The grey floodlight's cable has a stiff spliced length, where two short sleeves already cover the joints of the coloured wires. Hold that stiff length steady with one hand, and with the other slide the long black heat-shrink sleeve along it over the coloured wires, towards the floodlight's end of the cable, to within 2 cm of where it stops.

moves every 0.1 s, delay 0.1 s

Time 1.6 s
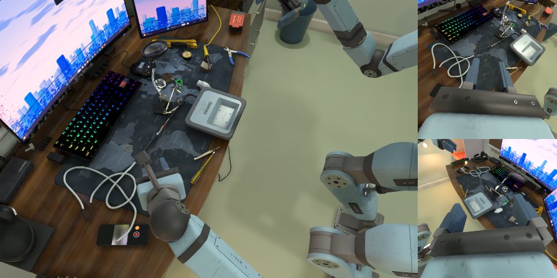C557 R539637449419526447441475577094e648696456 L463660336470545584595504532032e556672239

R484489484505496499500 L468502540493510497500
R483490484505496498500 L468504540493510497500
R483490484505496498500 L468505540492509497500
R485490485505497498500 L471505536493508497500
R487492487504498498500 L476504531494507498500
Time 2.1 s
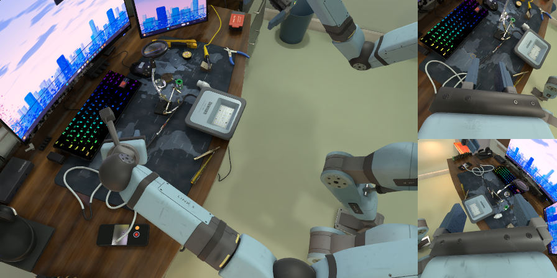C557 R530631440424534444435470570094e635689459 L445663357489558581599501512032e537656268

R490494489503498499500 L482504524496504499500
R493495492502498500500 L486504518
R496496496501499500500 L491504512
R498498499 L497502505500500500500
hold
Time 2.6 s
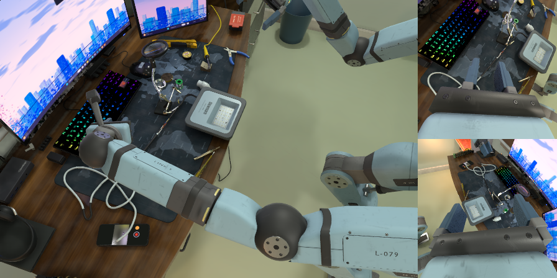C557 R526629435426537444433468566094e628684459 L436665367495561579600500507032e530640289

L500501500
hold
hold
R500502500 L500502500
R500506500e499507498 L500506500e501508501
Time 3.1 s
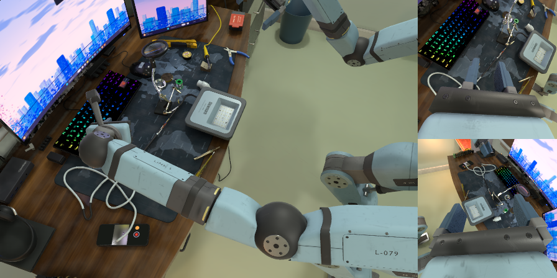C557 R526629435426537444433468567094e628684459 L436665367495561579600500507032e530640290

R500512500e498513499 L500512500e501515501
R500518500e499518500 L500518501e500519500
R500522500e500521500 L500522500e500520500
R500526500e502523498 L500526499e501522501
R500524500e501521499 L500524500e500521501
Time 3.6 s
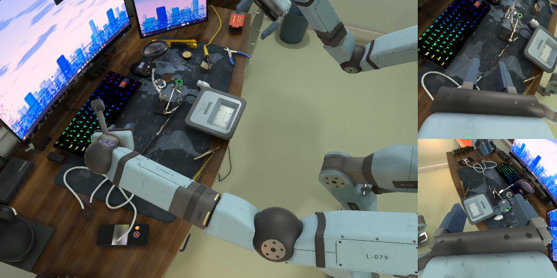C557 R526638435426537444433468567094e628692459 L437674367495561579600500507032e530648290

R500522500e500520500 L500522501e500520500
R500520500e500520500 L500520500e500520500
R500519500e499519500 L500518500e500520500
R500519500e499519500 L500518500e500520500
R500520500e499519500 L500520500e500520500
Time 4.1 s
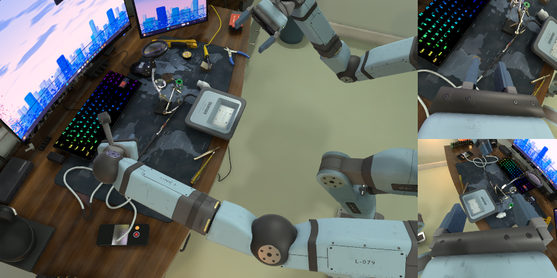C557 R526650435426537444433468567094e629704458 L437686367495561579600500507032e531659290

R500520500e499519500 L500520500e500520500
R500519500e499519501 L500519500e500519500
R500518500e499519501 L500518500e500519500
R500520500e500520500 L500520500e500520500
R500520500e499520500 L500520500e500520500
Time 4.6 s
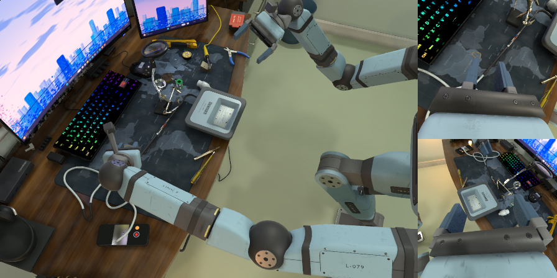C557 R526661435426537444433468567094e629715458 L437697367495561579600500507032e531671290

R500520500e499520500 L500520500e500520500
R500518500e498519501 L500518500e500520499
R500514500e496517502 L500514500e499519499
R500508500e497510501 L500508500e499512499
hold
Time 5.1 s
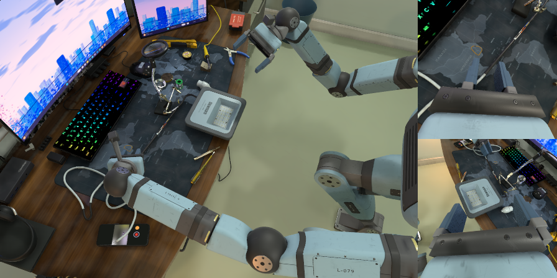C557 R526671435426537444433468566094e628726459 L436707367495561579600500507032e530682290

hold
hold
hold
hold
L500501500
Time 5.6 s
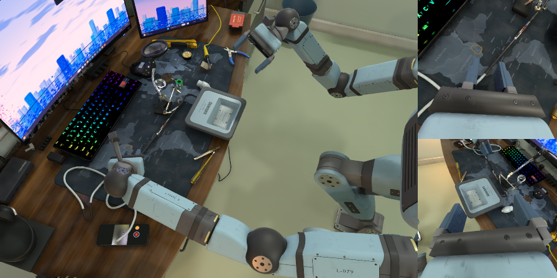C557 R526671435426537444433468567094e628727459 L437707367495561579600500507032e530683290

L499502500
L499504500
L500505500
L500505500
L499505500
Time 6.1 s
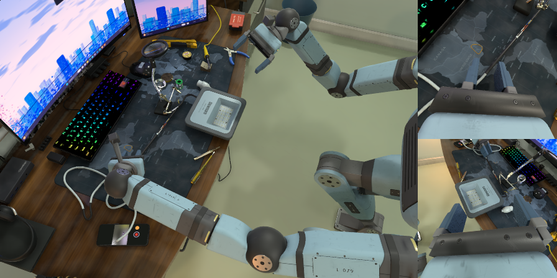C557 R526671435426537444433468567094e628727459 L436709367495561579600500507032e530683291

L500505500
L500506500
L500506499
L500505500
L500505500
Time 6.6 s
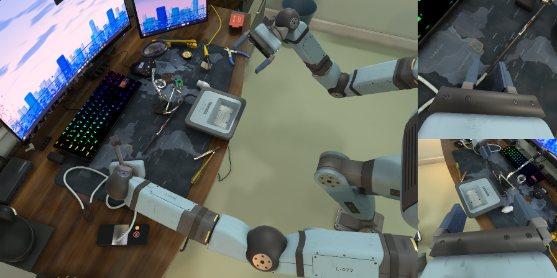C557 R526671435426537444433468567094e628727459 L436712367495561579600500507032e531683291

L500505500
L500506499
L500506500
L500501500
hold
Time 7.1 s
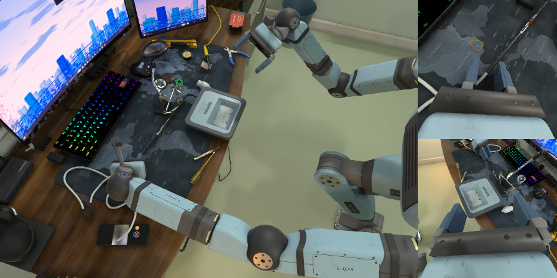C557 R526671435426537444433468567094e628727459 L436713367495561579600500507032e531683292

hold
hold
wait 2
L498501499500500500484
L498501499500500500479
hold
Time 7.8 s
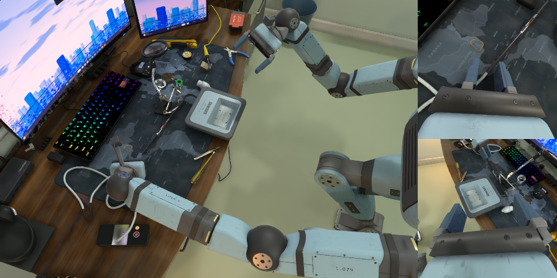C557 R526671435426537444433468567094e628727459 L436713367495561579600500507027e531683292

R499500499 L500501499500500500496
R493499493501499500500 L505501497500503500500
R485498486502499499500 L512501495499507500495
R475497477503498499500 L520501491499511500500
R469496471503498499500 L526500489500514500495
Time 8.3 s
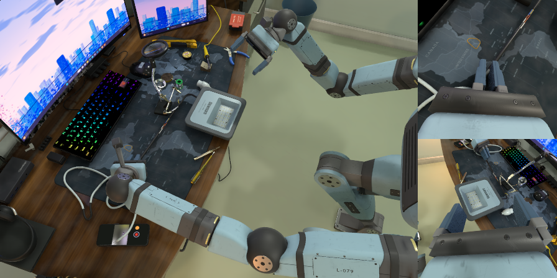C557 R522671432427539444432467565094e625726458 L439713366499562579600500501009e531684290

R466497468504498498500 L529493489500516500500
R465498467504497498460 L529484490500516500500
R466499467504497499460 L524473494500513500500
R466500467504497499460 L518466498500509499500
R465501468504498499460 L511458503500505499500
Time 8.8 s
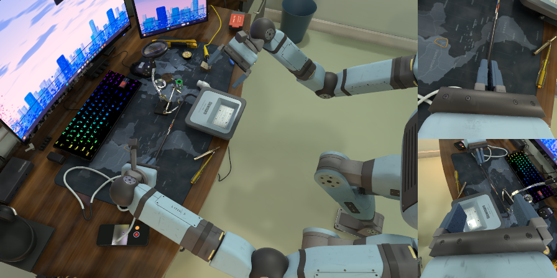C557 R504669414431545443428465559091e609717449 L453706361519562576597501475005e532690280

R465503468504498499467 L505453506
R466505468504497498500 L502454506
R466506468504497498500 L502460505e495485506
R466509467504498499500 L502470504
R466511468504498499500 L501478504
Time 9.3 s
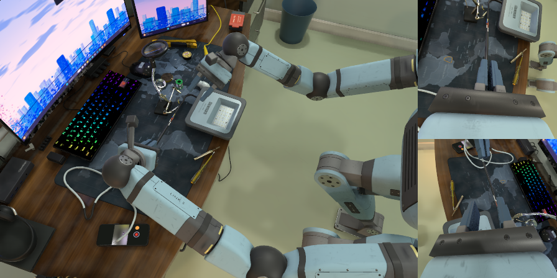C557 R485671396436551443423463552036e594706438 L456683363523562575596500471005e529681280

R467513469504498499500 L500488502
R468515470504498499500
R470517471504497499500
R472517474503498499500
R477516478502499499500
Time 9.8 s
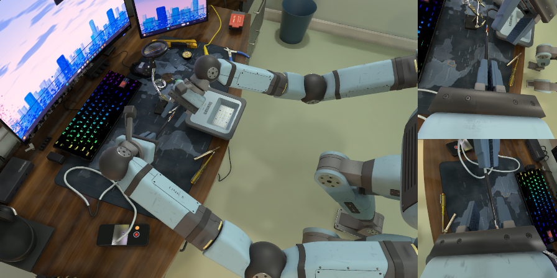C557 R467679378441557444420461545036e584693424 L456677364523562575596500471005e528679281

R481515482
R485513487
R490510491
R495505495
hold
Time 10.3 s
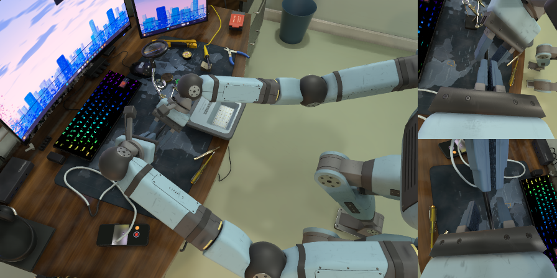C557 R457687369442559444419461543036e579685414 L456677364523562575596500471005e528679281

hold
R500500501500500500470
hold
R500500500
hold
hold
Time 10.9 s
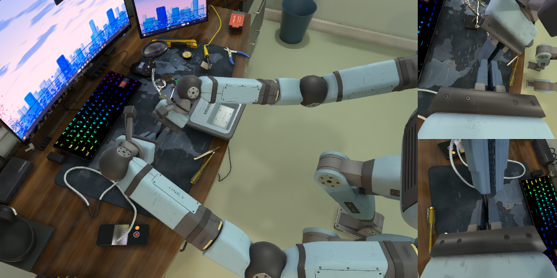C557 R456687369442559444419461543008e579684413 L457677364523562575596500471005e528679281

hold
R501500500
R502503505e502503507
R503505510
R505509517
R507511521
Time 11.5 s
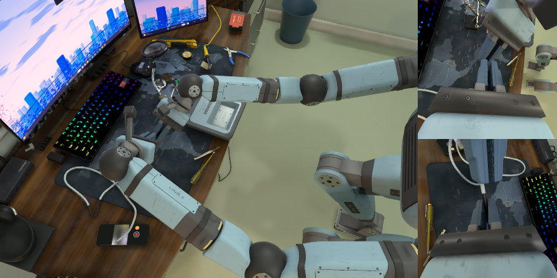C557 R457689372442559444419461543008e579686416 L457677364523562575596500471005e528679281

R508513525
R509514527
R509515529
R509515528
R508513524
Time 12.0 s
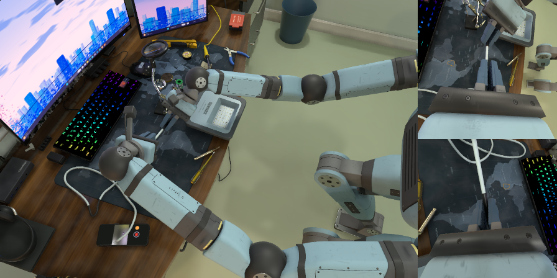C557 R462696387442559444419461543008e584694424 L456677364523562575596500471005e528679281

R506511520
R505508515
R504506511
R502503505
hold
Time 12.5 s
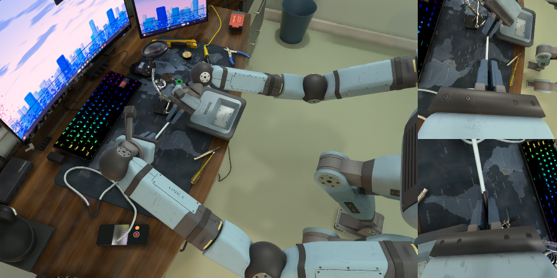C557 R465701396441558444419461544008e588700430 L457677364523562575596500471005e528679281

hold
R500501500500500500518
hold
R500500500
hold
hold
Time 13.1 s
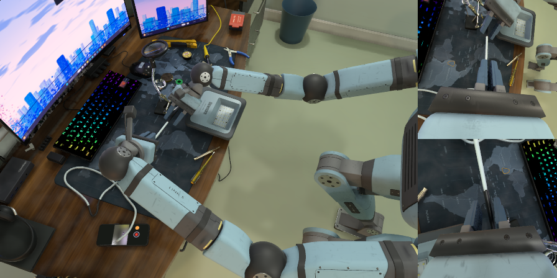C557 R465701396441558444419461544026e588700430 L456677364523562575596500471005e528679281

hold
R503495502
R507486506e503500511
R515476511
R524467515
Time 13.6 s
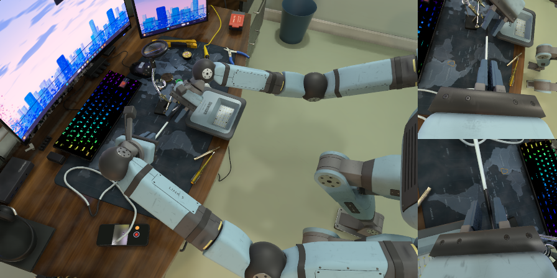C557 R467697398441559444419461544026e589700432 L456677364523562575596500471005e528679281

R531463516500500500500 L500504499
R535464516 L500511498
R539467515500500500540 L499521497
R541470513500500500540 L498530496
R543472513500499499540 L499537495
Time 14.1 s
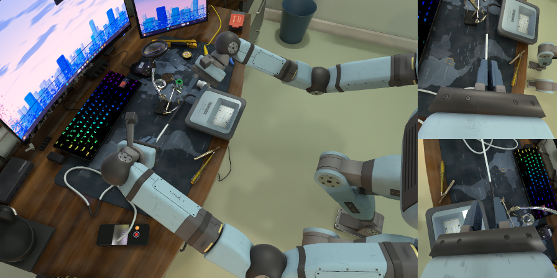C557 R486678407441558445420460544026e596705444 L456684363523562575596500471005e529681280

R545475512500499499540 L499539494
R543478511499500500540e517508520 L498540494
R538482509499500500528 L497538495
R530487506 L496533498
R522491504 L494525500500499500500
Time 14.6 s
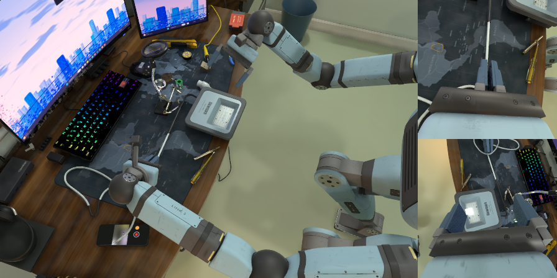C557 R509666413441558445420460544094e604709454 L455705360523562575596500471005e532689279

R514494503 L492517502
R506498502 L490510503500499500500
L490505503
R500500500 L493503503500499501500
L496502502
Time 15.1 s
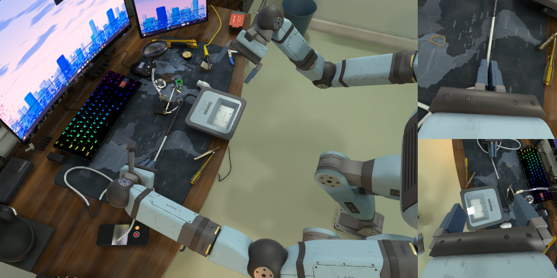C557 R514664414441558444419461544094e607710456 L450712361523561576596500472005e531687285

hold
L499500500
hold
hold
L500500500500500500525
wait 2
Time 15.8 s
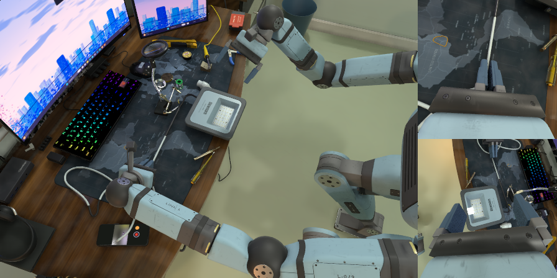C557 R514663414441558444419461544094e607710456 L450712361522562576596500472010e531686286

hold
hold
L500493500
L501483499
L504471494
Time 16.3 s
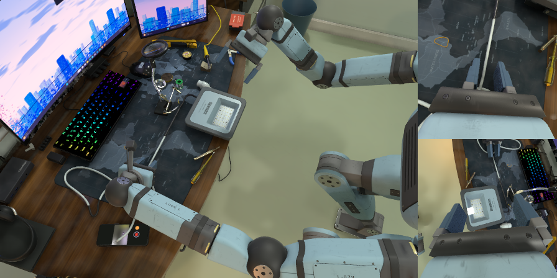C557 R514663414441558444419461544094e607710456 L450710361522562576596500472030e531686285

L508461488500500500540e500503481
L514459481501500500540
L518463476500500500540
L522470471500500499540
L524473468501500499535
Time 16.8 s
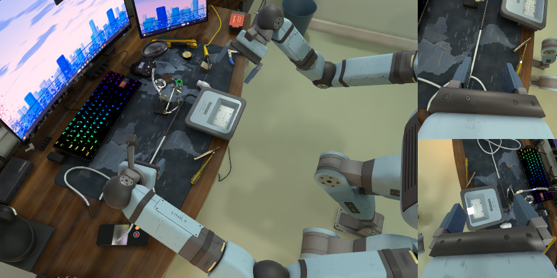C557 R514663414441558444419461544094e607710456 L457690352521562576596501473069e531688273

L524479468
L521485473
L516490479
L512494484
L507497490
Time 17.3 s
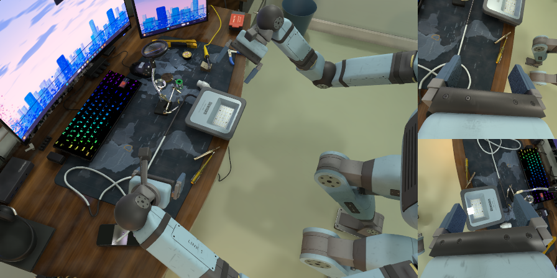C557 R514663414441558444419461544094e607710456 L468681337521561576596501473094e536693254

L503499496
hold
hold
hold
hold
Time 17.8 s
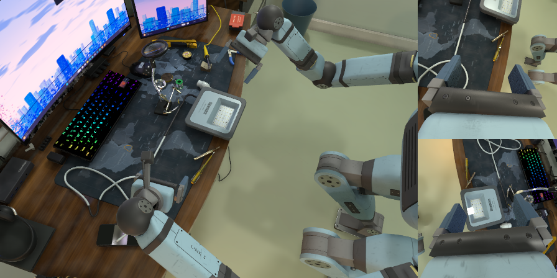C557 R514663414441558444419461544094e607710456 L470680335522561576596500473094e537693252

hold
hold
hold
hold
hold
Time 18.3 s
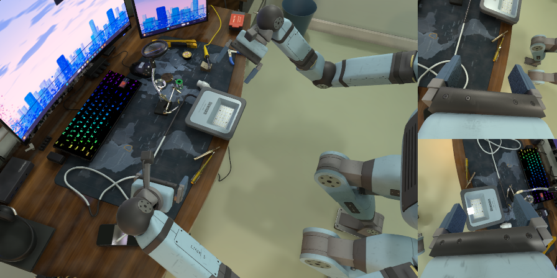C557 R514663414441558444419461544094e607710456 L469680335522561576596500473094e537693252

done
